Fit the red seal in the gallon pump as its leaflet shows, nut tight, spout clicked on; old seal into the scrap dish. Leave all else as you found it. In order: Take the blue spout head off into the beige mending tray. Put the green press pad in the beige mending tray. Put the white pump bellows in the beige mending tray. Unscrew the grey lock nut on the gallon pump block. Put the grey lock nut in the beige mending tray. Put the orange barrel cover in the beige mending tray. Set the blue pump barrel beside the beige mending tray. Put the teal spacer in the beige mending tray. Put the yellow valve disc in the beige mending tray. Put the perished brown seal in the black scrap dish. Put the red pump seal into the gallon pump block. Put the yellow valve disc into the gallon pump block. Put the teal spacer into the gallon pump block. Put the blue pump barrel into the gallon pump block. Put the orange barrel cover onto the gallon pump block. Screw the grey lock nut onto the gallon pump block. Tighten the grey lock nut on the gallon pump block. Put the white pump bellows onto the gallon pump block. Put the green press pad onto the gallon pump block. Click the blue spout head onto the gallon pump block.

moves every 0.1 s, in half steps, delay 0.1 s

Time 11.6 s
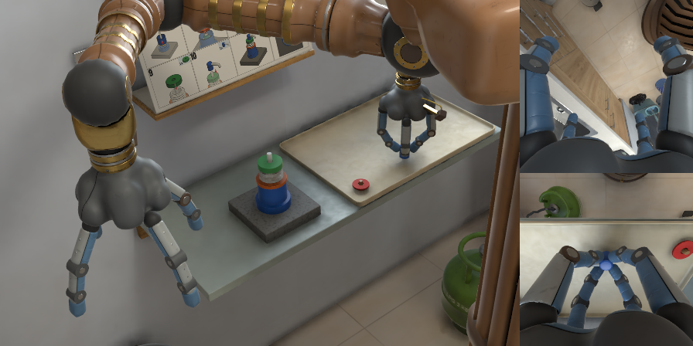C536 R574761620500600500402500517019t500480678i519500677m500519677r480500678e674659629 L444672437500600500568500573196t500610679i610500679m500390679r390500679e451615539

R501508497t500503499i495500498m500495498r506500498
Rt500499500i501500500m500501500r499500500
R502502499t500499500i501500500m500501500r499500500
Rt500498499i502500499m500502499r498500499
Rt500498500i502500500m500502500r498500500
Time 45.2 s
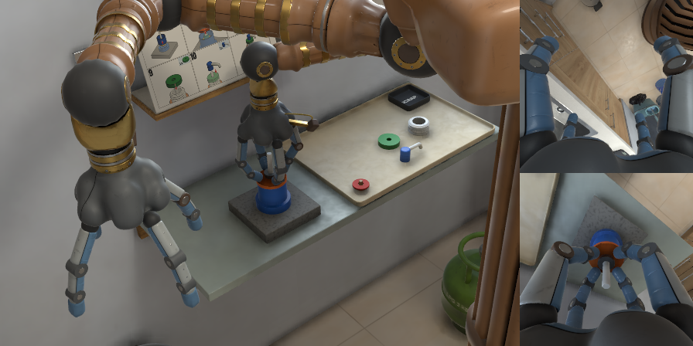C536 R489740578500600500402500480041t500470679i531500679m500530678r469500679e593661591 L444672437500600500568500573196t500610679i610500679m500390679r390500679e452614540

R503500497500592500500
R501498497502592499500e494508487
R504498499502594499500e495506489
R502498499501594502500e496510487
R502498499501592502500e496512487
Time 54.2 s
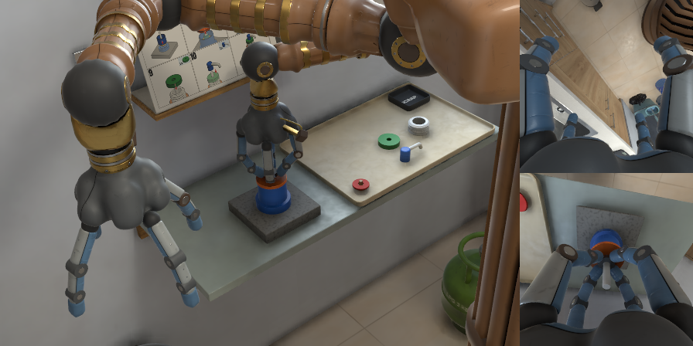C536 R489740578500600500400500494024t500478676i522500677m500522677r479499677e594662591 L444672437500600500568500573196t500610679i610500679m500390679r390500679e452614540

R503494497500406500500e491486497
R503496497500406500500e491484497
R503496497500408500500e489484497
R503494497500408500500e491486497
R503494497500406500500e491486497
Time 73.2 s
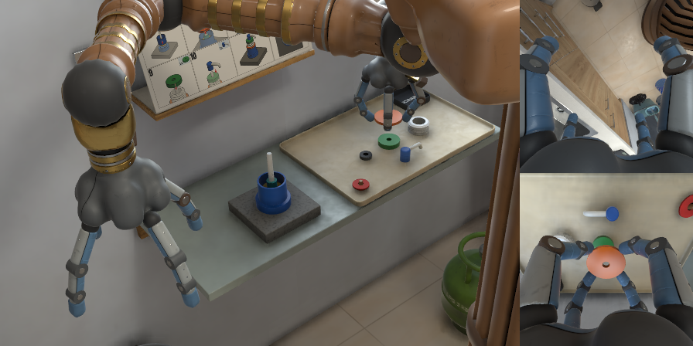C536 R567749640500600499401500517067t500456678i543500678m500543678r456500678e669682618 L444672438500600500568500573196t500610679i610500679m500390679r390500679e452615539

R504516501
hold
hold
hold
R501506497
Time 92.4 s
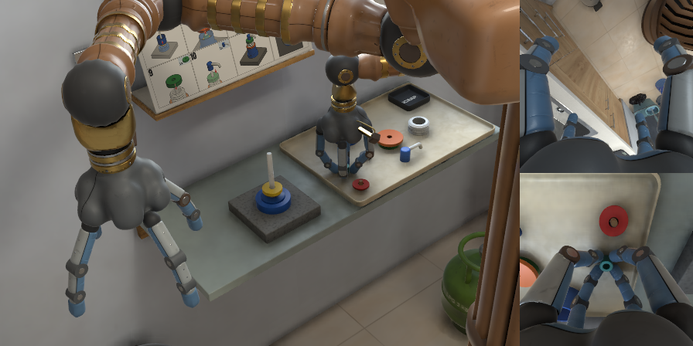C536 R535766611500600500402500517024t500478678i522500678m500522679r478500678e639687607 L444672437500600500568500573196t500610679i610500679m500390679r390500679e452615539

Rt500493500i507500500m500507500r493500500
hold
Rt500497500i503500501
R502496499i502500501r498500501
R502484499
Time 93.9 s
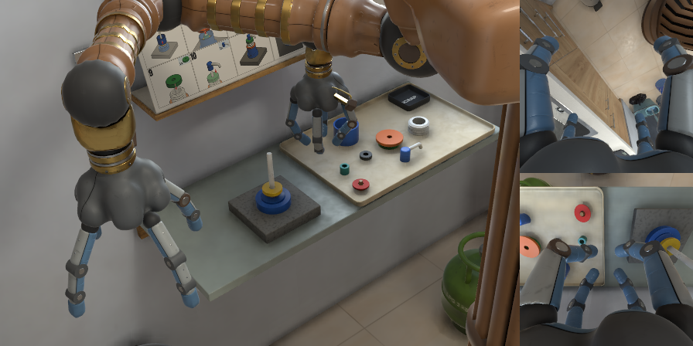C536 R519734599500600500401500517050t500465678i535500679m500535679r465500679e623673609 L444672437500600500568500573196t500610679i610500679m500390679r390500679e452615539

R437446453t500497500i503500500m500504500r497500500
R431460446i503500500r497500500
R428474443t500497500i503500500m500503500r497500500
R430488444r497500500
R436496451e435470451
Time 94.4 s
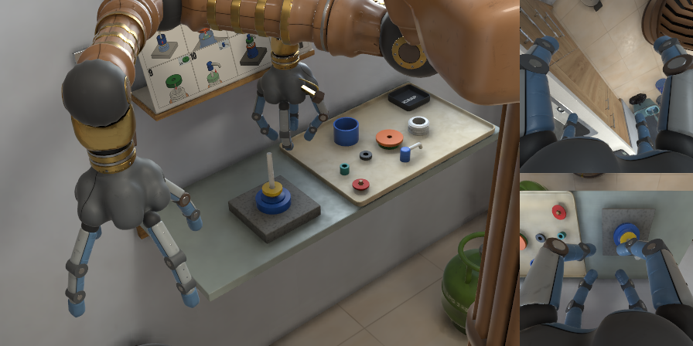C536 R498721585501600500402501517060t500460678i540500679m500540679r460500679e599661597 L444672437500600500568500573196t500610679i610500679m500390679r390500679e452614540

R456502466r499500500
R478502482
R493502492
R501500497
hold
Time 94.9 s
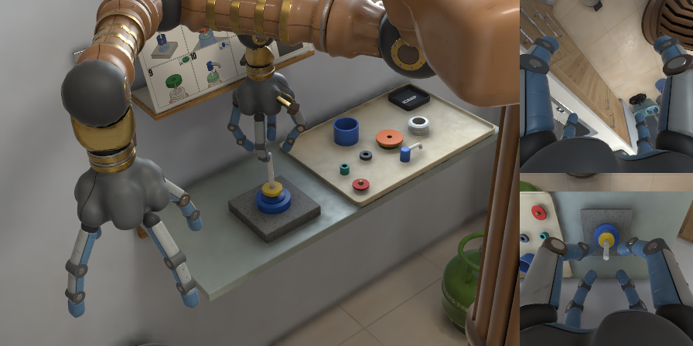C536 R489721578501600500402501517061t500460678i540500679m500540679r459500679e593658592 L444672437500600500568500573196t500610679i610500679m500390679r390500679e452615540

hold
R501512497
R503528497
R503550497
R504570499
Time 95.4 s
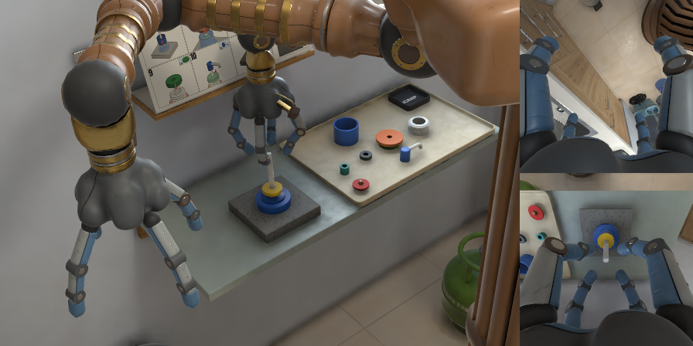C536 R489726578500600500401501517061t500460678i540500679m500540679r459500679e593662591 L444672437500600500568500573196t500610679i610500679m500390679r390500679e452615540

R504582499
R504582501e497526478
R504568499e496518480
R504550499
R503530497
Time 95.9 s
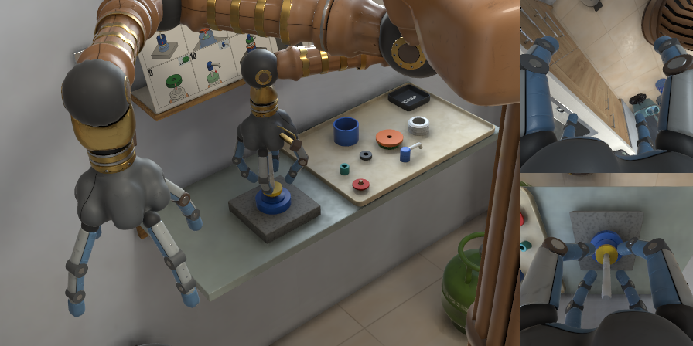C536 R489746578501600500402501517061t500460678i540500679m500540679r459500679e593668587 L444672437500600500568500573196t500610679i610500679m500390679r390500679e452614540

R501516497
R504508499
R504504499t500502500i498500500m500498500r502500500
Rt500507500i492500500m500492500r508500500
Rt500511500i489500500m500489500r512500500
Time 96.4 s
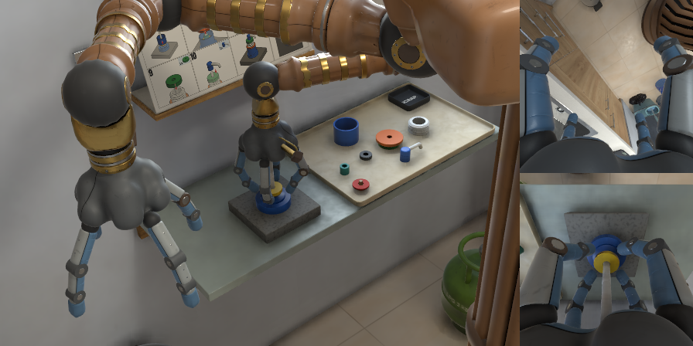C536 R489751578500600500401500517059t500461678i539500679m500539679r460500679e594670585 L444672437500600500568500573196t500610679i610500679m500390679r390500679e452614540

R502498499t500501500i497500499m500497499r504500499
Rt500505498i492500497m500492497r508500497
Rt500508497i488500495m500488495r512500495
hold
R504496499
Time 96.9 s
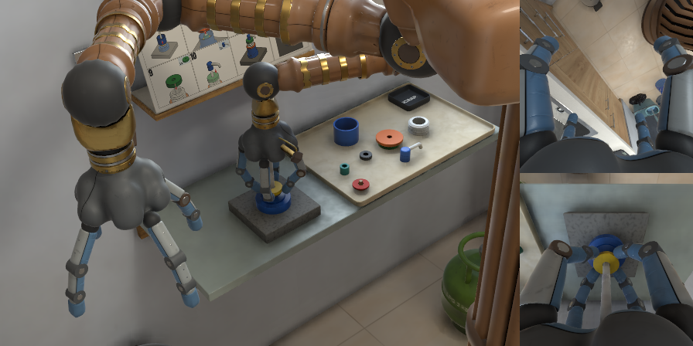C536 R489752578500600500401500517042t500469678i531500678m500530678r469500678e593670585 L444672437500600500568500573196t500610679i610500679m500390679r390500679e452614540

R504484499
R503466497
R501442497
R502422499
R504412499e490460516
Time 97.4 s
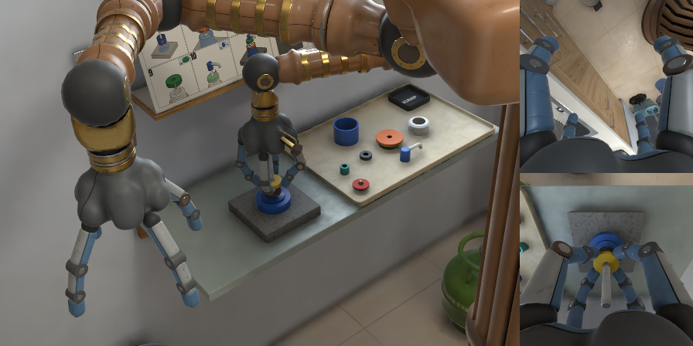C536 R489744578500600500402500517042t500469678i531500678m500530678r469500678e594668587 L444672437500600500568500573196t500610679i610500679m500390679r390500679e452614540

R504410499e490456516
R504410499e487458510
R503412497e485460507
R509424503
R521446514
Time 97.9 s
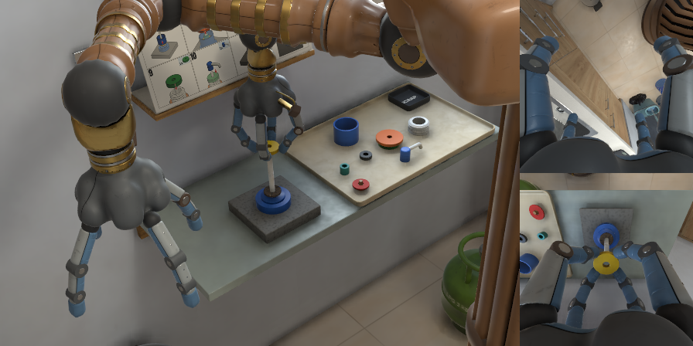C536 R490718578500600500401500517042t500469678i531500678m500530678r470500678e594657594 L444672437500600500568500573196t500610679i610500679m500390679r390500679e452615540

R544482532
R562514545
R575536552
R577546553e566536538
R576548554e568532535
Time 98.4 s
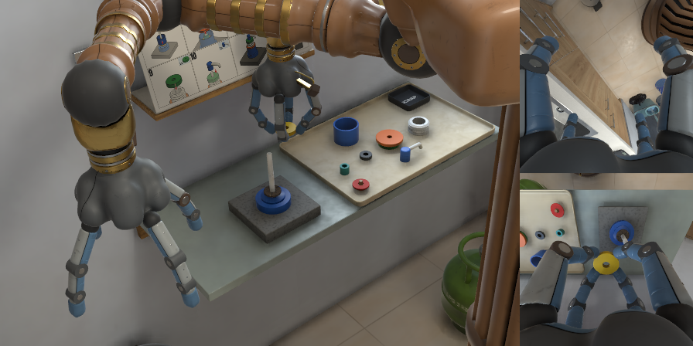C536 R504719590500600500402500517042t500469678i531499678m500530678r469500678e610664605 L444672438500600500568500573196t500610679i610500679m500390679r390500679e452614540

R576546554e568534529
R576548554e568534523
R574546556e567532521
R576546556e567530519
R576546556e567528515
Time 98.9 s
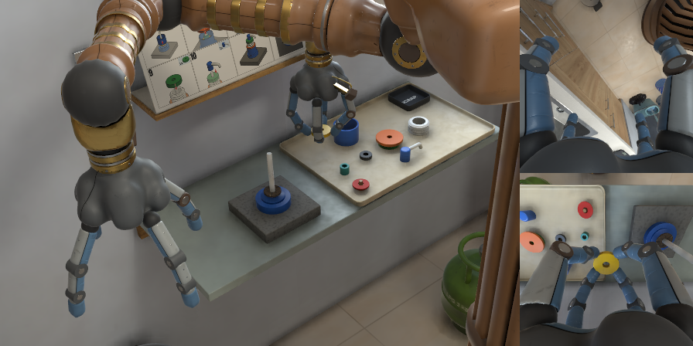C536 R524733606500600500401500517042t500469678i531499678m500530678r469500678e631674613 L444672437500600500568500573196t500610679i610500679m500390679r390500679e452615539

R576548556e568526510
R577548553e568526508
R575544552e563524508
R566540551e556518504
R548532533
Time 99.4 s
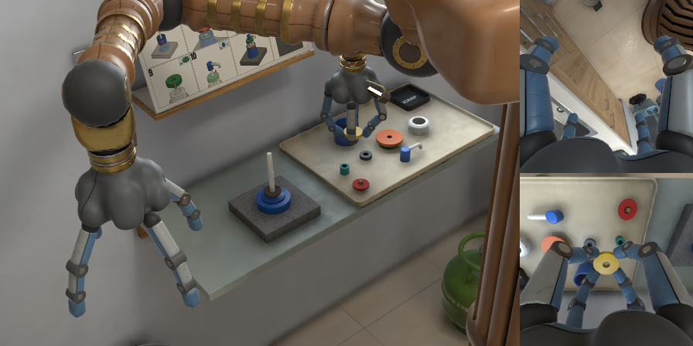C536 R545746621500600500401500517042t500469678i531499678m500530678r469500678e651682615 L444672437500600500568500573196t500610679i610500679m500390679r390500679e452615539

R528522516
R512512505
hold
R502498499i490501496m499490496
hold
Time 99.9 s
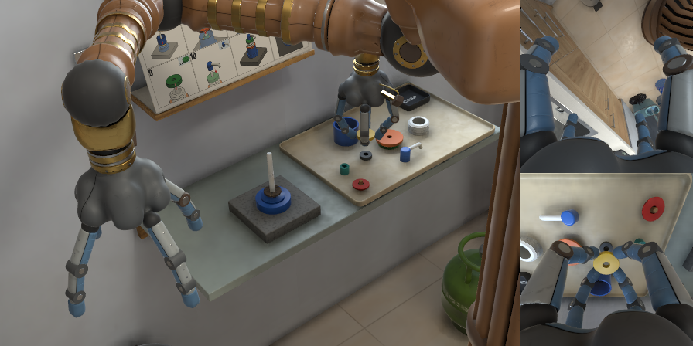C536 R550750625500600500401500517042t500469678i531499678m500530678r469500678e654683615 L444672437500600500568500573196t500610679i610500679m500390679r390500679e452615539

hold
hold
R501506497
R503516497
R503530497
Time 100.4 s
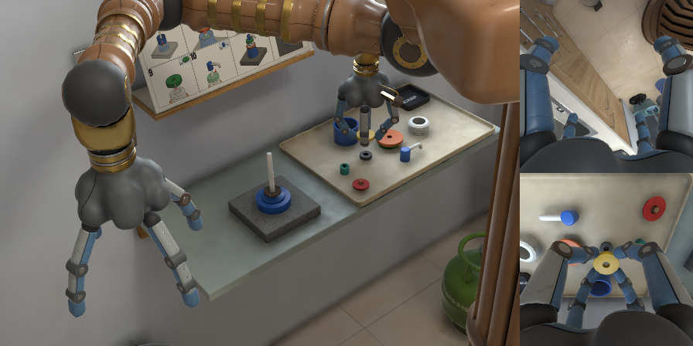C536 R550752625500600500401500517042t500469678i531500678m500530678r469500678e654684614 L444672437500600500568500573196t500610679i610500679m500390679r390500679e452615539

R503540497
R503540497
R503534497
R503522497
R501514497
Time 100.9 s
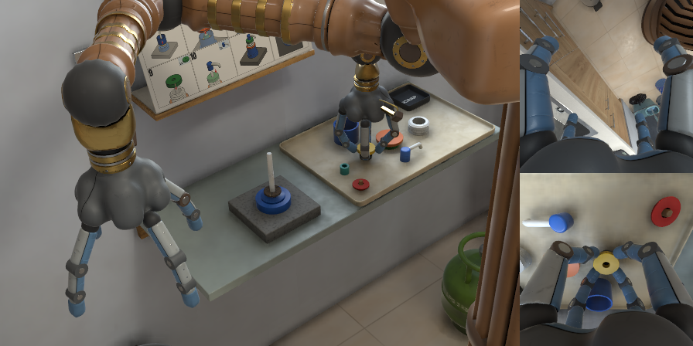C536 R550762625501600500401501517042t500469678i531500678m500530678r469500678e654688611 L444672437500600500568500573196t500610679i610500679m500390679r390500679e452615539

R502508499
R502506499t500505498i493501497m500492497r508501497e495496504
R501504497t500502499i497500499m500497499r503500499
Rt500499500i501500500m500501500r499500500
Rt500498500i501500500m500501500r499500500
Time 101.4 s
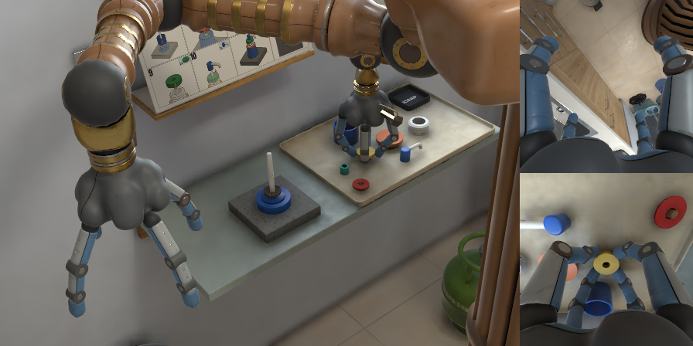C536 R550764625500600500401500517044t500468678i532500678m500532678r468500678e654688612 L444672437500600500568500573196t500610679i610500679m500390679r390500679e452615539

R502500499t500498500i502500500m500502500r498500500
Rt500498500i502500500m500502500r498500500
Rt500495500i506500500m500506500r494500500
Rt500493500i507500500m500507500r493500500
Rr494500500
Ri504500501m500504501
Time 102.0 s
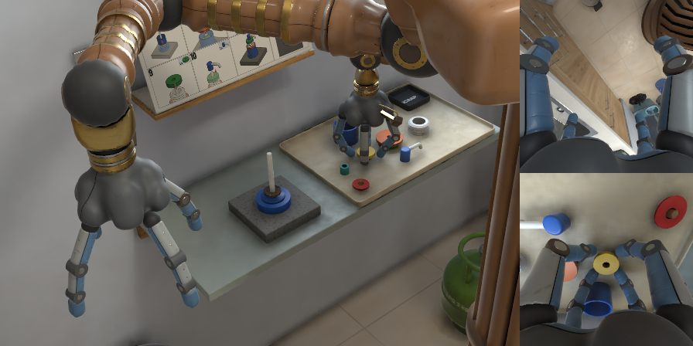C536 R550764625500600500401500517055t500462678i537500678m500537678r463500678e654688612 L444672437500600500568500573196t500610679i610500679m500390679r390500679e452615539

R504496499
R503484497
R499468496
R485454486t500499501
R468444472t500499500i499500499m500499499
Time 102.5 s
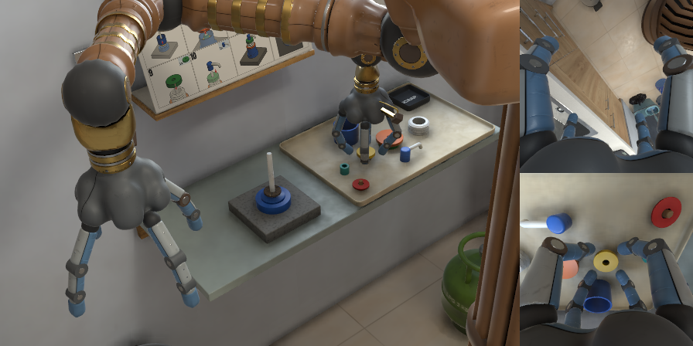C536 R549760624500600500402500517062t500459678i541500679m500541679r459500678e653686613 L444672437500600500568500573196t500610679i610500679m500390679r390500679e452615539

R451440459t500500501i500501500m500499500
R441438453t500501500i500501500e436466503
R438438450t500503499i496500499m500495499r504500499e431462501
R436438451t500501500i500499500m499500500r501500500e427466495
R438438450m500501500e426466492
